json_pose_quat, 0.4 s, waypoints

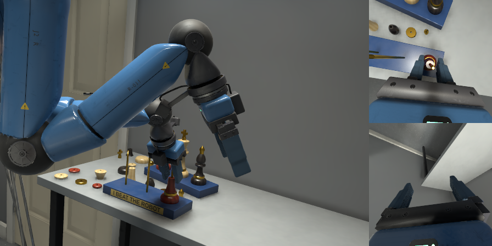R 375 -358 281, 41 -20 -89, 49 87 3, 94. L 499 7 106, 43 19 -88, 41 -91 0, 33. Base. Camera -95 -835 467, 58 79 -19, 81 -57 10
{"right": {"position": [0.375, -0.358, 0.281], "rotation": [0.232, 0.250, 0.939, -0.045], "gripper": 0.094}, "left": {"position": [0.499, 0.007, 0.106], "rotation": [0.050, -0.949, -0.203, -0.237], "gripper": 0.033}, "base": [0.000, 0.000, 0.000]}

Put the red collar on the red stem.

{"left": {"position": [0.496, 0.015, 0.190], "rotation": [0.051, -0.947, -0.211, -0.237]}, "base": [0.000, 0.000, -0.001]}
